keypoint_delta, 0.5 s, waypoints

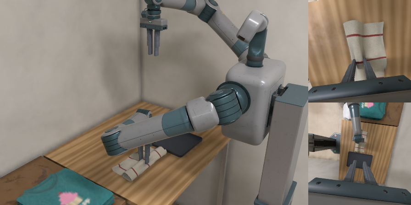R -3 402 1467, -1 100 0, -80 0 60, 26. L -51 951 1350, 0 100 -1, -80 1 60, 29. Base. Camera 985, 0 42 91, 100 0 0

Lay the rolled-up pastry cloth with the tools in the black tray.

R500500500 L500486500503501496496501502 B500500500
